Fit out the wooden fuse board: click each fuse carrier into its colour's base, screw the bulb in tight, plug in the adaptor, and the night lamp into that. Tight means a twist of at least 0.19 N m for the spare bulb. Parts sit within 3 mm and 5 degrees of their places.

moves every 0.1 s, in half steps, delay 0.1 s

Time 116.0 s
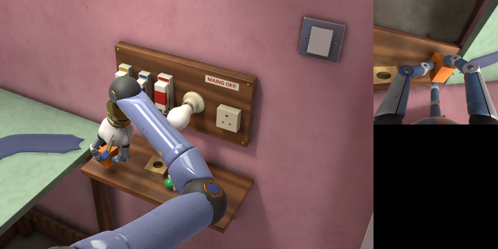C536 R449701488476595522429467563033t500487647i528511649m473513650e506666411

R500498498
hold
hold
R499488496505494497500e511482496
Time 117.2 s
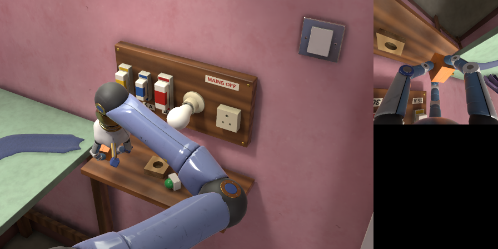C536 R451691484486589543408472528033t500487647i528511649m473513650e516658403

R515484483525458464500e525488470
R515486485523458465500e523486471
R515486485523460463500
R517486484521460461500
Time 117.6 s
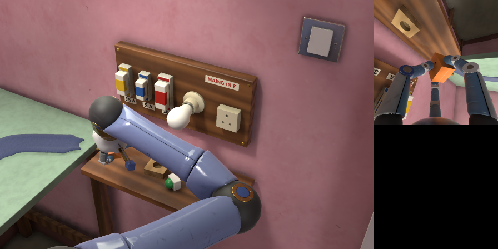C536 R454686481493581558400498491033t500487647i528511649m473513650e521655397

R517486484519460461500
R520486486516460460500
R520486486516460458500
R522486485514460458500e519468463
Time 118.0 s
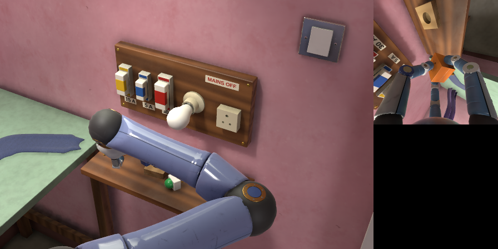C536 R458683478497573568411529465033t500487647i528511649m473513650e526648390

R523486485512460459500e517468462
R523486485510460457500e515460462
R523486485509460455500e516454458
R523486485509462453500e509452463
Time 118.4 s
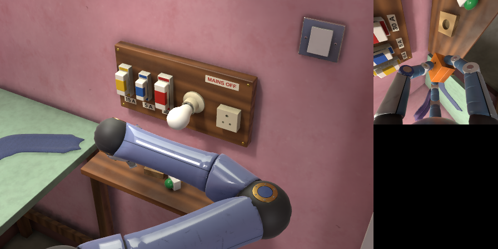C536 R462679475498567574439558446033t500487647i528511649m473513650e530640382

R526486487507462454500e507448462
R526488487503462454500e504442460
R528488486501464453500e501442463
R528488486501464453500
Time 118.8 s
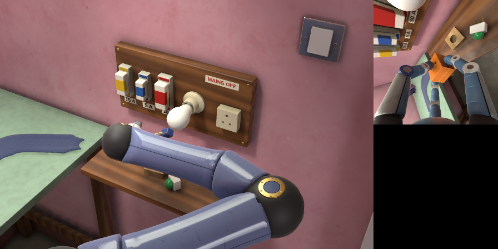C536 R467677472499564577479575437033t500487647i528511649m473513650e532629374

R526488487499464453500
R528488488496464452500
R526488489494464452500
R528486488492464453500
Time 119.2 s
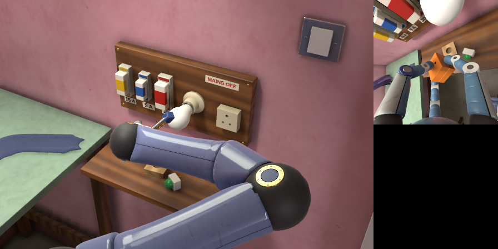C536 R471675470501564576517575436033t500487647i528511649m473513650e530615367

R528488488490464453500e472432475
R529488490490464453500
R531488490488464453500
R531488490486464454500
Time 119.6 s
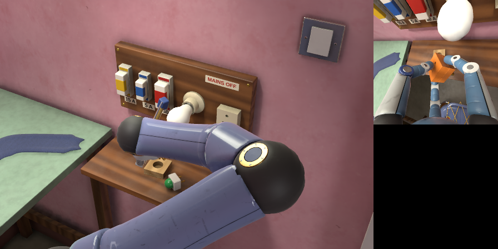C536 R478672467505568573562555444033t500487647i528511649m473513650e524601362

R531488490485462456500
R533488491483462458500e452442483
R533486491484462460500e454450487
R533488493483462465500e459458490
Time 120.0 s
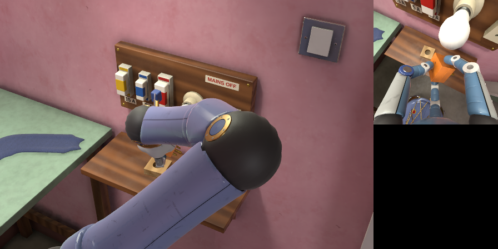C536 R485671464509574567588526461033t500487647i528511649m473513650e514587358

R531490494483464467500e470470492
R529492494483464469500e486488493
R530490496482464473500e503502493
R530490498483464475500e515514495
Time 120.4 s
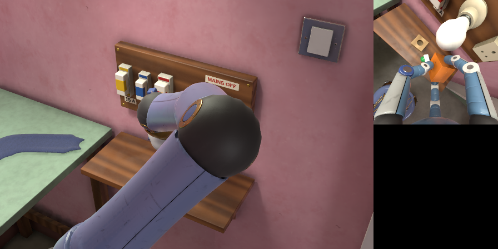C536 R491669462510579560599499485033t500487647i528511649m473513650e507580356

R530492498481462475500e524522497
R530494498480460473500e527526501
R530492498480458473500e527528505
R531492500478456474500
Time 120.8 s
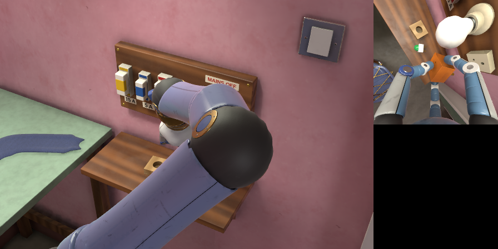C536 R498668461510585552597481513033t500487647i528511649m473513650e512584355

R531494502476454474500
R534494505476452474500
R536492507476452474500
R535492509477456476500
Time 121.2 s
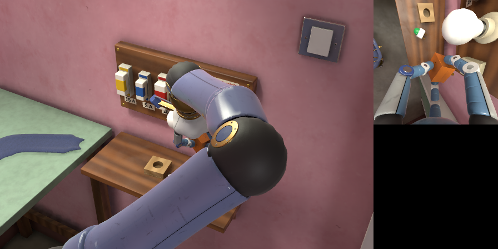C536 R505666461510591541582469548033t500487647i528511649m473513650e517590358

R533494514477460478500
R533496520480466480500
R531496524484474483500
R525496521491484487500
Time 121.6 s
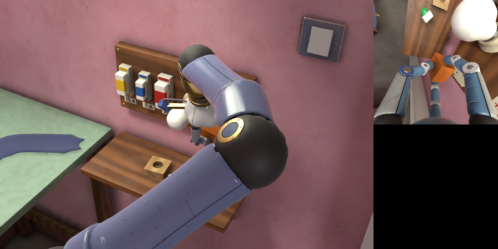C536 R512665462513594531561468573033t500487647i528511649m473513650e518594366

R516496519496492491500
R509498513
R504500507
R502498502
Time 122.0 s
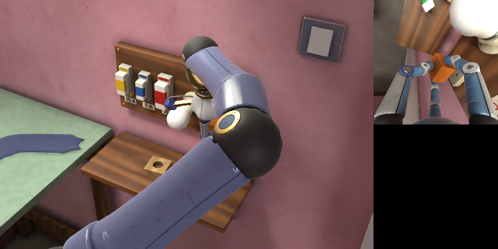C536 R517665467518595526550468581033t500487647i528511649m473513650e518595371

R500498500502500500500
hold
hold
hold
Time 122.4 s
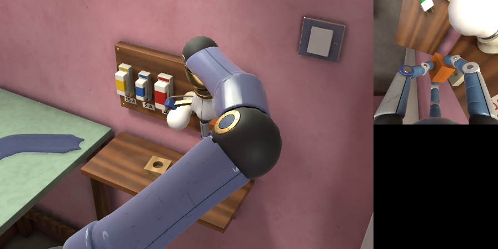C536 R517665467518595527550467580033t500487647i528511649m473513650e518595371

R499498504
R499496506498500500500
R502496508
R502498508498500500500
R504502507
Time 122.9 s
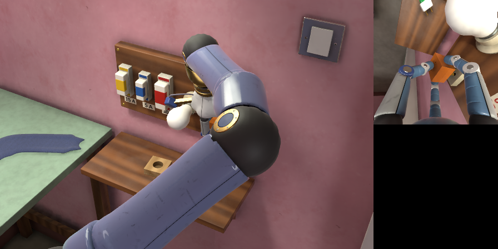C536 R517664468518595526550468581033t500487647i528511649m473513650e518596372

R506502507
R508502511
R507500515
R507498513
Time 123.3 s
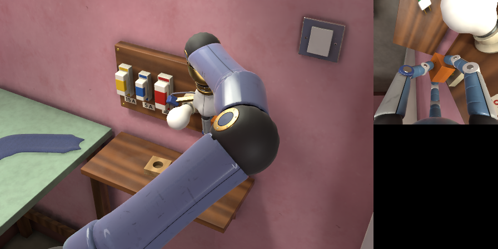C536 R518665470518595526550469581033t500486647i528511649m473512650e518597374

R504496509
R504498507
Rt500502499m513500497
Rt500503499
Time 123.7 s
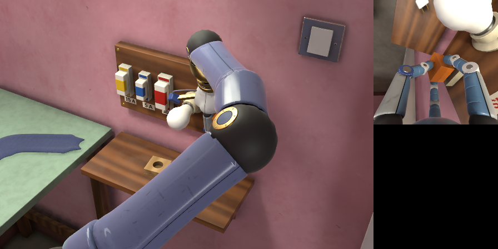C536 R519664472518595525550469581033t500485647i528509649m473510650e518598376

Rt500504498
Rt500505498
Rt500506498
hold
R503500505
R506500509
R507500513
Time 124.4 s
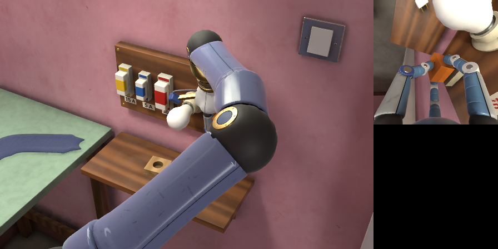C536 R519664472518595525550469581032t500486647i528510649m473511650e518598376

R509500514t500500499
R510498518t500501499
R510500520t500504497i488502497m513502497
R510502518t500508497i488504498m513504498
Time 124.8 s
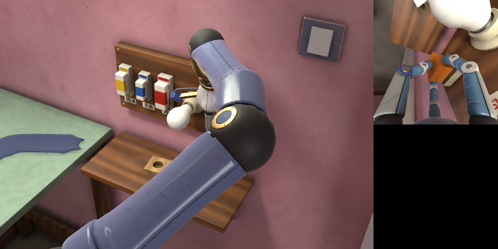C536 R520664473518595525550469581034t500483648i528507649m473508650e517599378

R509502516502500500500t500514495
R509502514t500518494i488503498m513503498
hold
R504502509t500505499
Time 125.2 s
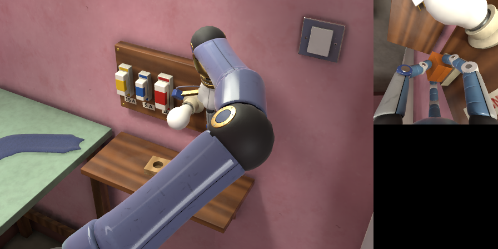C536 R521664475517595525550470581034t500483648i528507649m472509650e517599379

R503502505t500508497
R500502498t500511495
R496502493t500514493
R494502493t500515491m513500497
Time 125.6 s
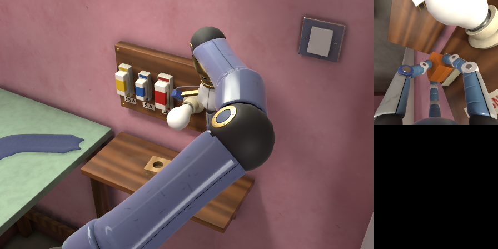C536 R520664474518595525550470581034t500484648i528509649m473511650e517599378

R497500495t500514492i487497497m513497497
R497500496
hold
hold
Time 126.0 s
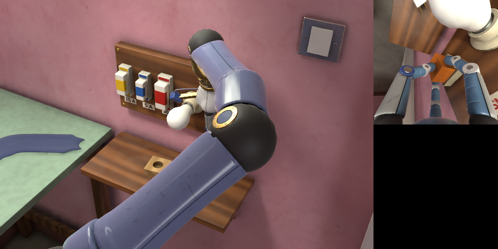C536 R520665473518595526550469581032t500491644i528513650m472515651e518598377

hold
Rt500490498i509505500m494503500
Rt500491497i512507500m491505500
Rt500491498m489506500
Rt500487502i505504499m495503499
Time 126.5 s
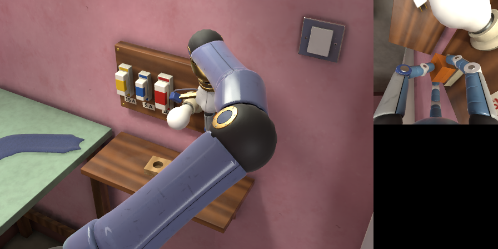C536 R520665473518595526550469581037t500488642i530515650m471517651e518598377

Rt500489504i498501498m500500497
Rt500492505m501500498
Ri497500498m502499497
Rm501500498
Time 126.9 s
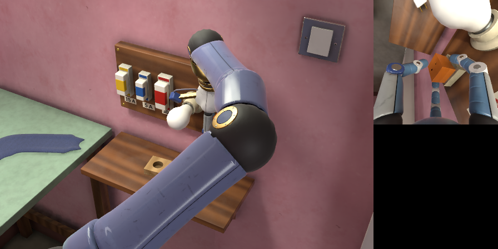C536 R520665473518595526550469581056t500473645i535520648m465520649e518598377

hold
Rt500499500
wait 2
R494510489
R485524475500504502500
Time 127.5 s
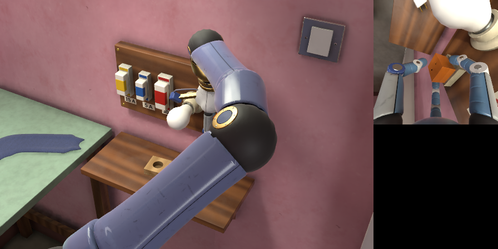C536 R519665473518595526550469581056t500471646i534520647m466520647e518598377

R476544462499516506500
R468562455500528510500
R459580457501540514500
R448586464499548516500e504510509
